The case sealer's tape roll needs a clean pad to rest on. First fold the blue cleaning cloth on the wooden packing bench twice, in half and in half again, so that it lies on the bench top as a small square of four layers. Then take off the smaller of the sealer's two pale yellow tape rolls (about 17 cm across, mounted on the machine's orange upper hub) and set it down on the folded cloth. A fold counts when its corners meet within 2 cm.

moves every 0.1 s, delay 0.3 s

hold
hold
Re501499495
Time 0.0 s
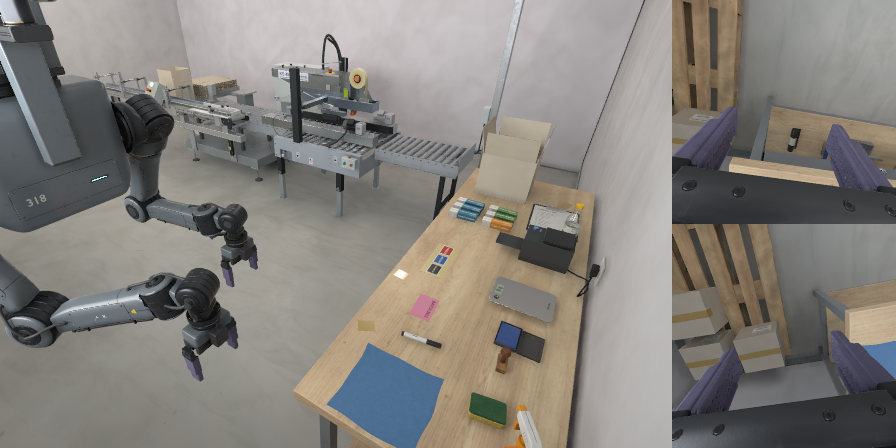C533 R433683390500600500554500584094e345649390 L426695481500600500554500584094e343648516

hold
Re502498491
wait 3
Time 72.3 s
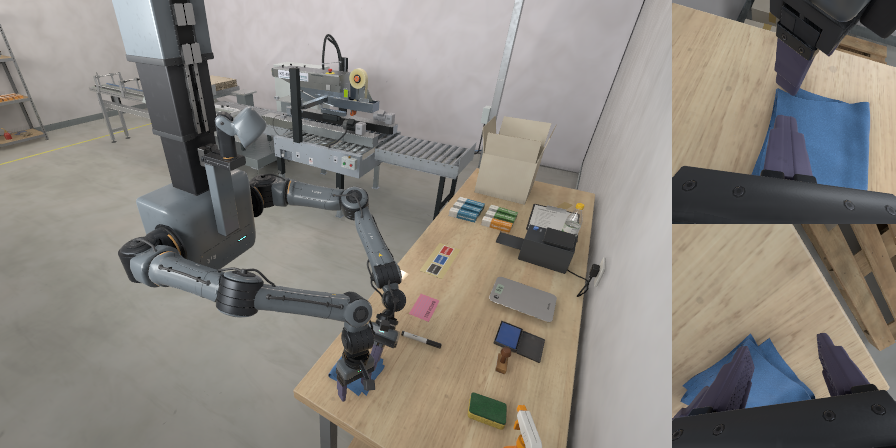C533 R515743411498600498417497445068e446649411 L529741427467572438412500547000e518656534

R494503495499484501500 L497503489500503501500
R496502497500490501503 L498501493500502500500
R498501499500495500500 L500501497
hold
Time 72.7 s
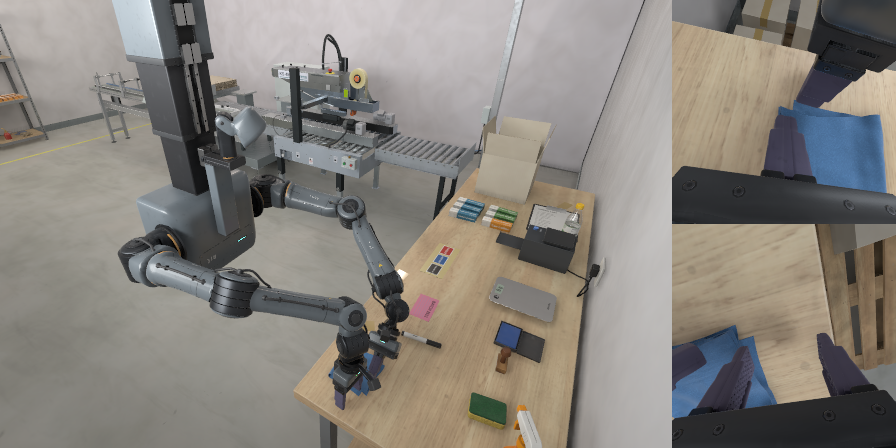C533 R511744408497600496438496422068e444647408 L528743421463571440415500552000e515660525

hold
hold
hold
hold
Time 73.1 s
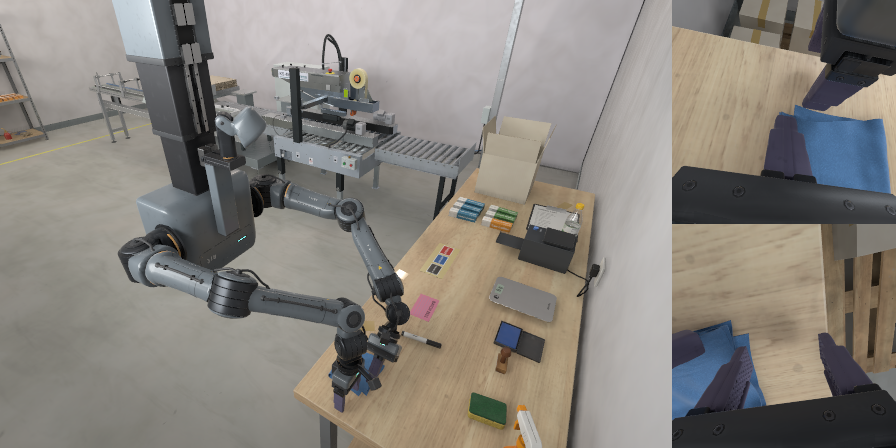C533 R510745408497600496446495416071e443646407 L527743419462571440416500554000e514661522

R500502500 L500501499
R501504500 L500503499
R501506500 L499505499
R500507501 L498506499
R500507501 L498507498
R500507500 L498506498
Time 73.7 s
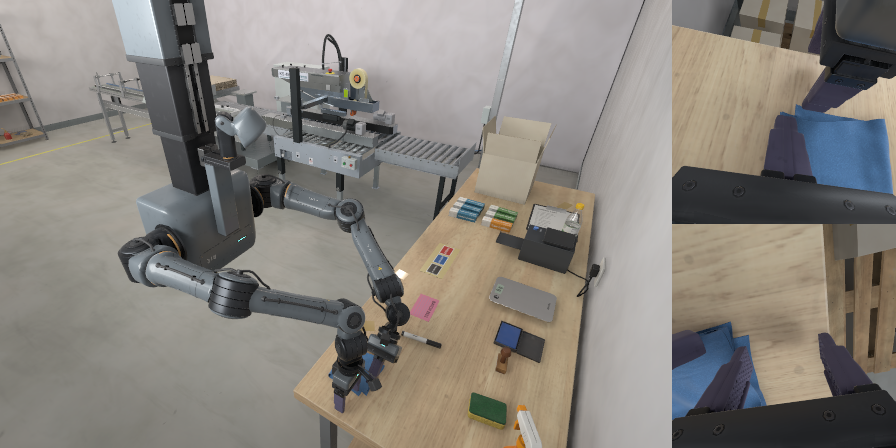C533 R511746408497600496446495416071e444647407 L527744419462571440416500554000e514661522

R500506500 L499505499
R500504501 L499504499
R500504501
hold
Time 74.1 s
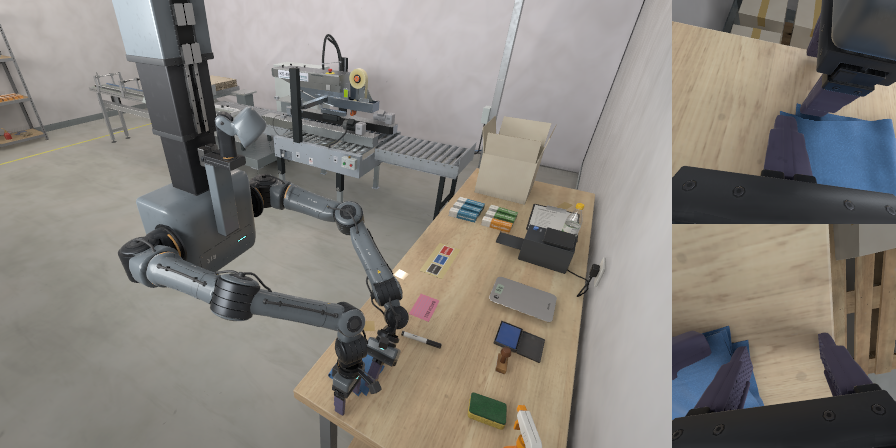C533 R511749408497600496446495416071e444649408 L527747418462571440416500554000e513663521

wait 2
L497503500
L496503499
L495503498
L495503498
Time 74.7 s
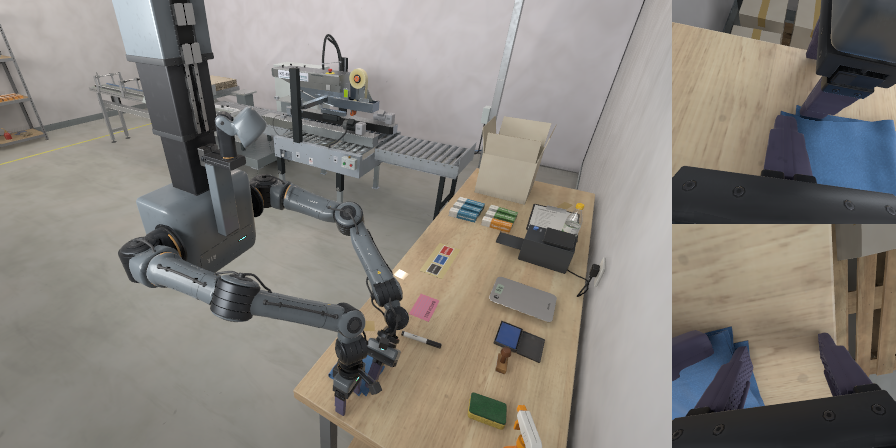C533 R511749408498600497446496416071e444649407 L527747418462570440416500554000e513663520

L494503499
L494503499
L495503499
L496503499
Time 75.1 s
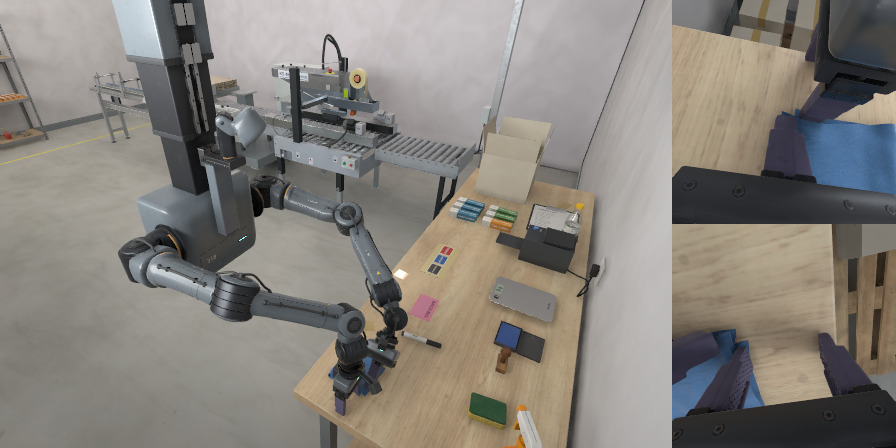C533 R511749408498600497446496416071e444649407 L526747417462570440416500554000e513663520

L496503499
hold
hold
hold
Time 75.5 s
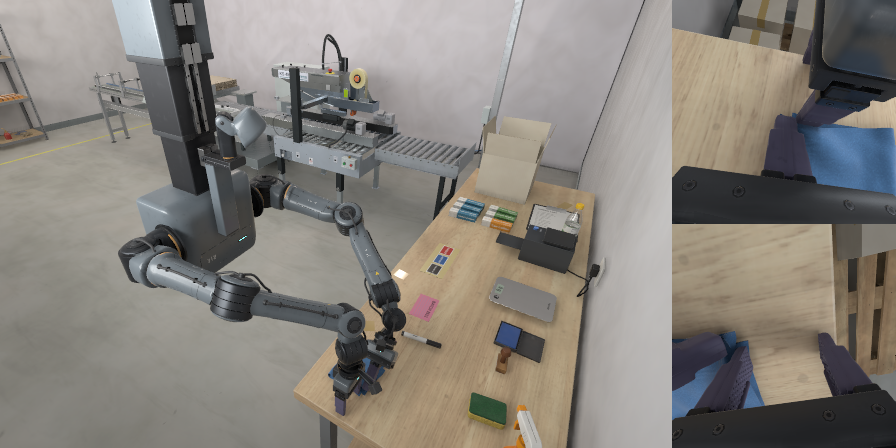C533 R511749408498600497446496416071e444649407 L525747416462570440416500554000e512663519

R498501500
R498498500
R498492500
R499487500
R499488498
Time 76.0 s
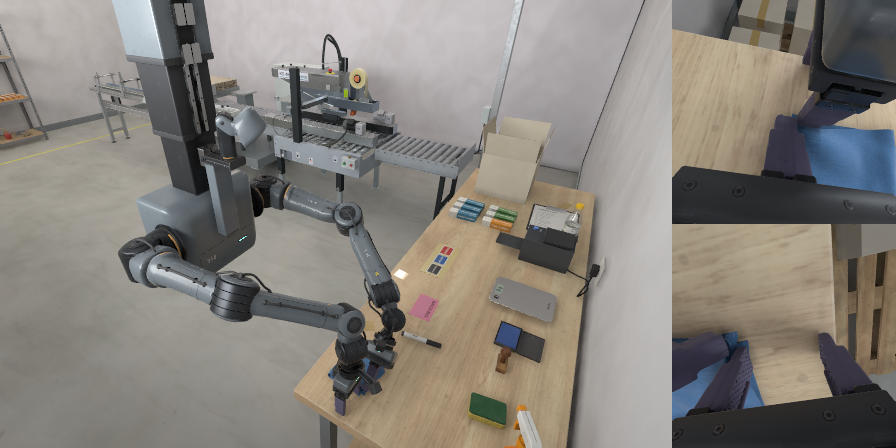C533 R511749408498600497446496416071e444649407 L524747416462570440416500554000e512663519

R499491498
R499495499
hold
R499500501
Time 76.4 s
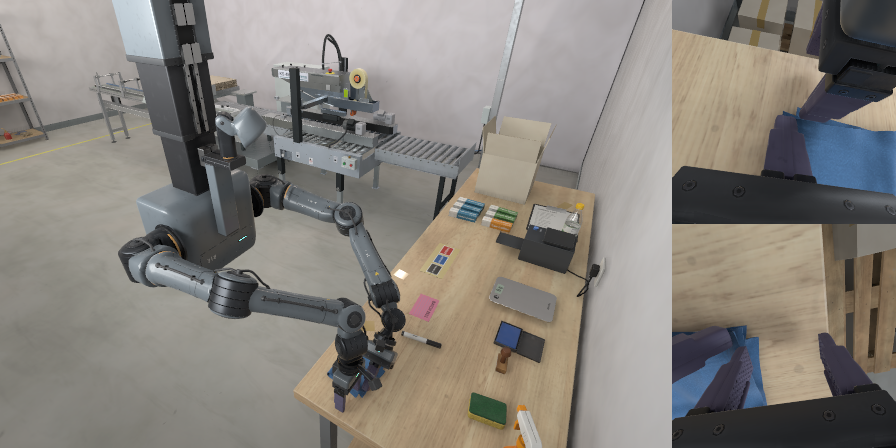C533 R511744407498600496446495416071e443646407 L524747416462570440416500554000e512663519

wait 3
R499501500
hold
R499501501
R499501501
hold
hold
R497503500
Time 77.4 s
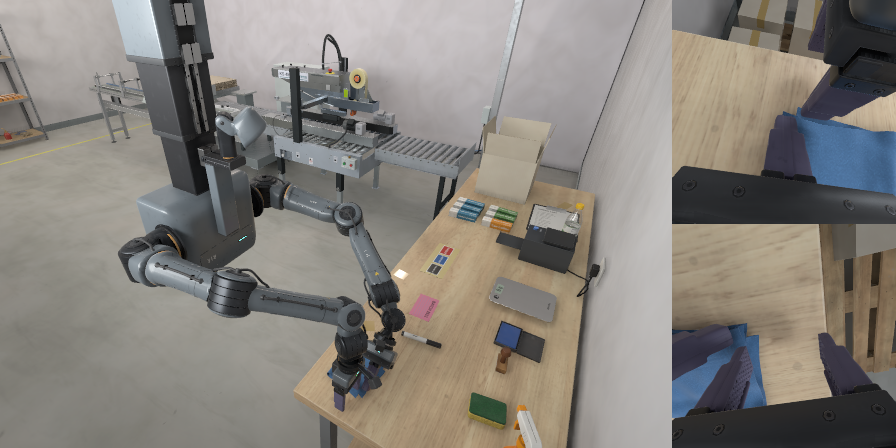C533 R511744408497600496446495416071e443645407 L524747416462570440416500554000e512663519

R494505501
R491508502
R490510502501500500500
R491510501
R494508501 L498501501
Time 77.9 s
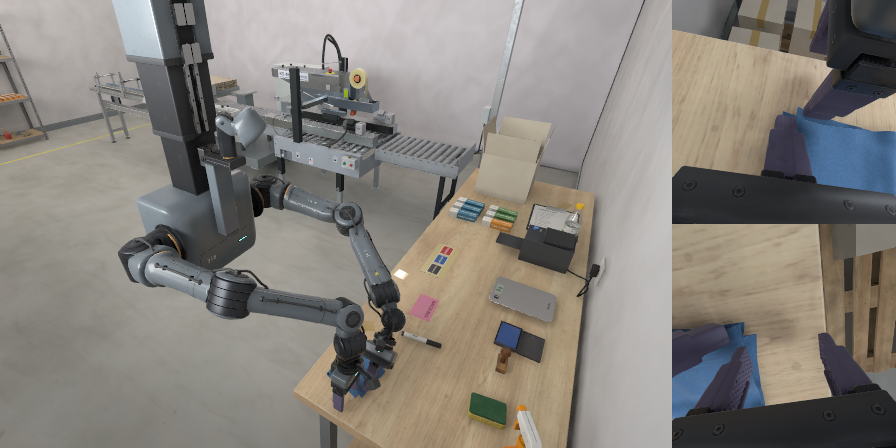C533 R509745408497600496446495416071e443646405 L524747415462570440416500554000e512663519

R497506500 L499499501
R499505500 L499496499
L498494496
L497495494
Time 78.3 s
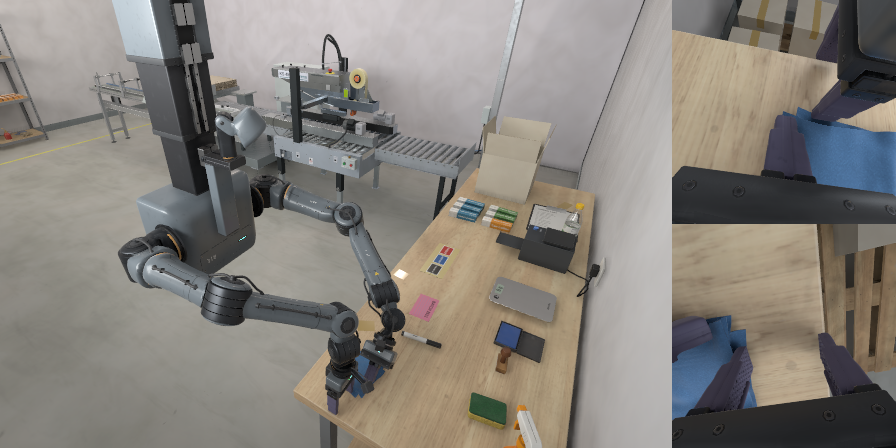C533 R506749408498600497446496416071e441647402 L524747416462570440416500554000e512663519

L497498493
L497501493
L497505495
L499507498
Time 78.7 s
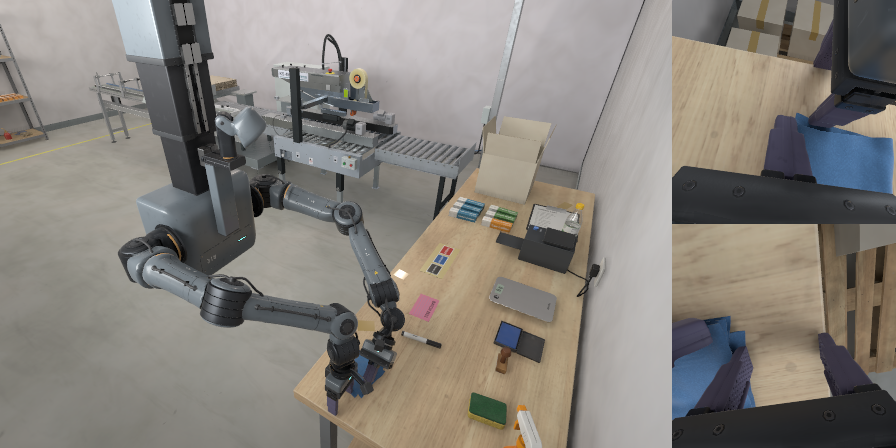C533 R506749408498600497446496416071e440647402 L523745415462571440416500554000e512662519

L500506500
L500504500
L500503500
hold
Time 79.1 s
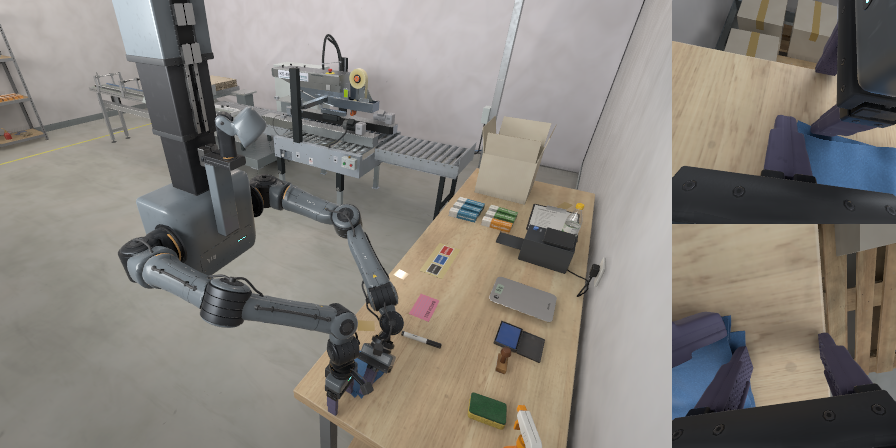C533 R506749408498600497446497416071e440648402 L522747412462571440416500554000e511664516

L499503501
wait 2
R500503500
hold
R501503499
R502503499
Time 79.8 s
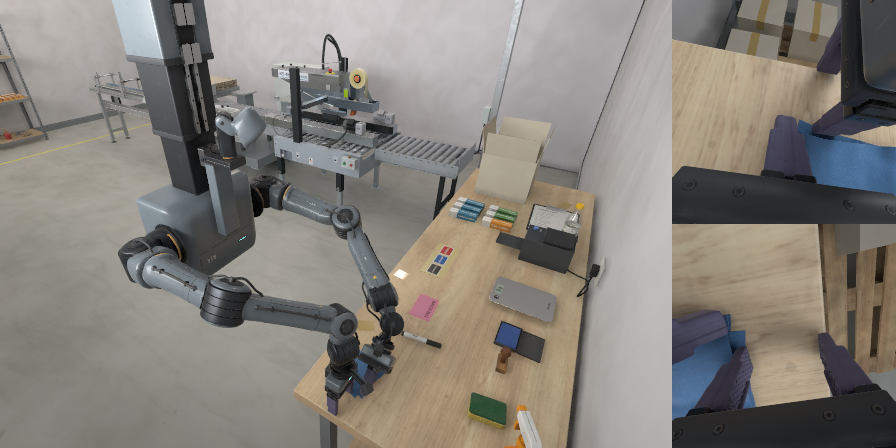C533 R506749408498600497446497416071e440648402 L522747412462570440416500554000e511664516

R502503499
R502503499
R502503499
R502503499
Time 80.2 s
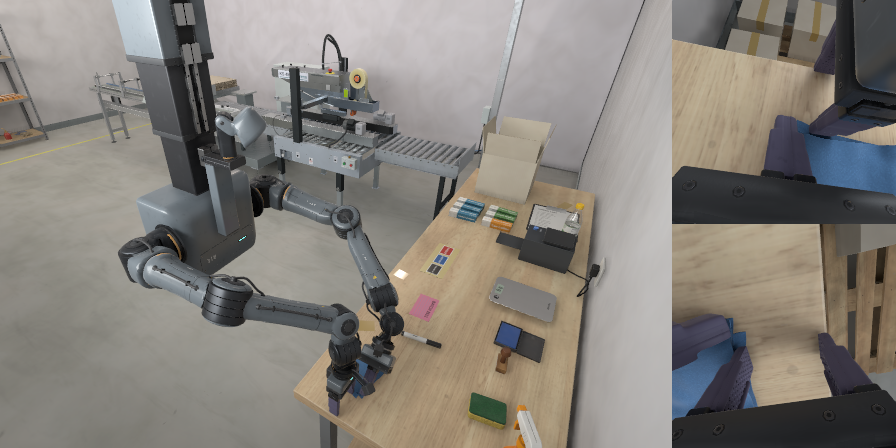C533 R507749408498600497446497416071e441648403 L522747412462570440416500554000e511664516

R502503499
hold
R501503500
R501503500
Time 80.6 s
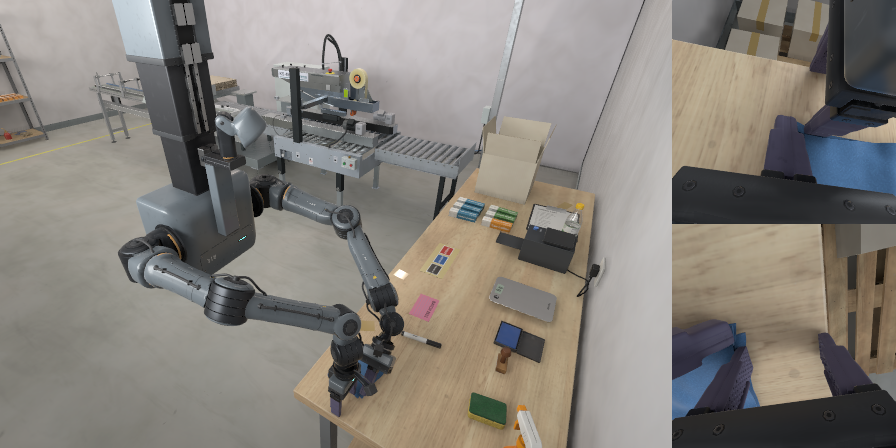C533 R508749407498600497446497416071e442648404 L522747412462570440416500554000e511664516

hold
hold
L499501501
L499498501
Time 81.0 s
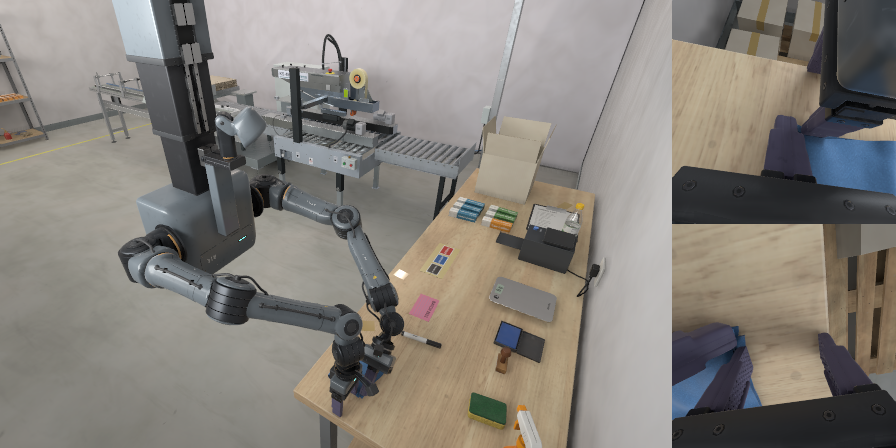C533 R509749407498600497446497416071e442649405 L522747412462570440416500554000e511664516

L500495501
L501492502
R499502500 L504490506
L506490510
R499501500 L508490513
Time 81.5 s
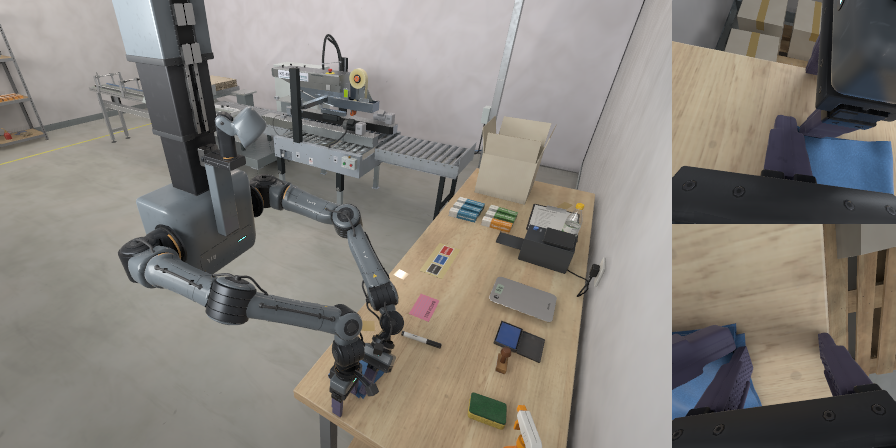C533 R509749407498600497446497416071e442649405 L522745412462571440416500554000e511663516

R499499499 L509491515
R499496499 L510493518
R499492498 L510494519
R499490498 L511496520
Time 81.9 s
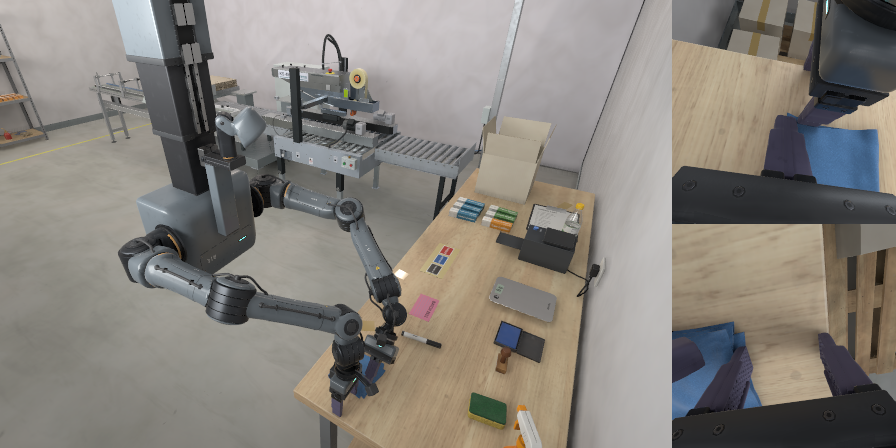C533 R509749407498600497446497416071e442649405 L525741416462571440416500554000e513660521

R499490498e498490499 L511496519
R499492498 L508497516
R499494499 L506499512
L502500506
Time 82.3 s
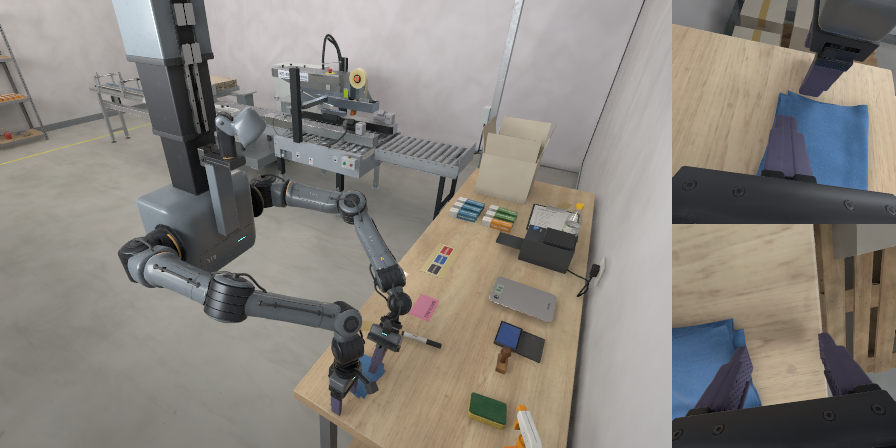C533 R508746406498600497446496416071e442647404 L530739425462571440416500554000e516657528

hold
hold
R505500501 L503502500
R511500503 L505504501
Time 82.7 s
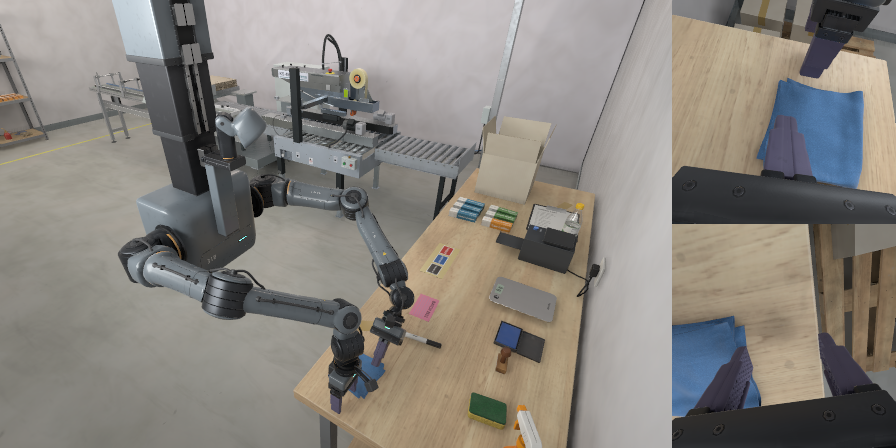C533 R508744406498600497446496416071e441644404 L532738430462571440416500554000e518655532

R517500506 L508505503
R522500508 L509507503
R524500509 L510508503
R523500508 L510507502
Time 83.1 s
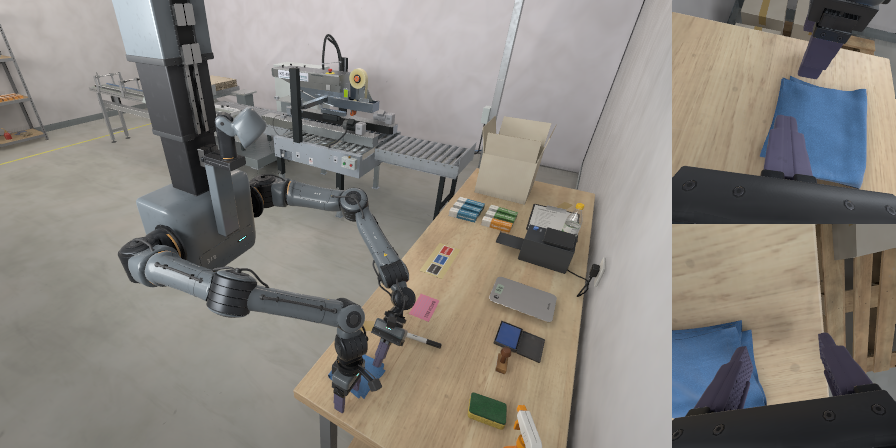C533 R511744407497600497446496416071e443645406 L533739430462571440416500554000e517656532

R520502507 L508508501
R517504507 L506509501
R511508507 L503510500
R506510506 L500510499
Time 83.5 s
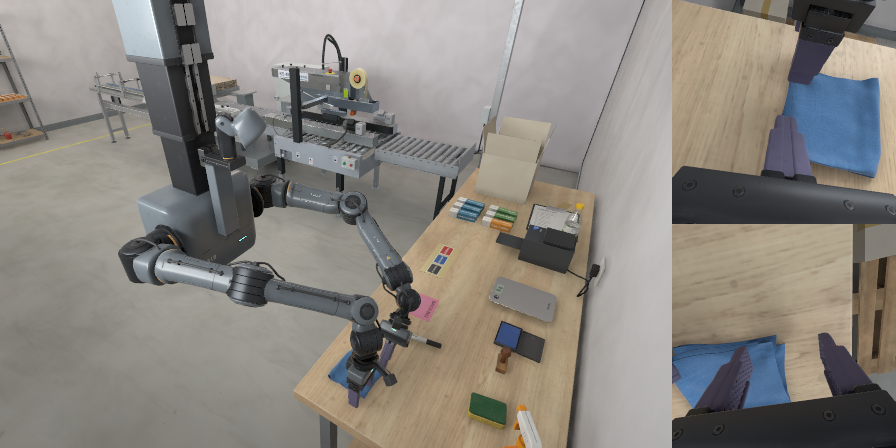C533 R521744411497600497446496416071e450651420 L538742431462571440416500554000e517659530

R502510502 L498509498
R501509500 L499506499
R501507500 L501504500
R500505500 L501503500
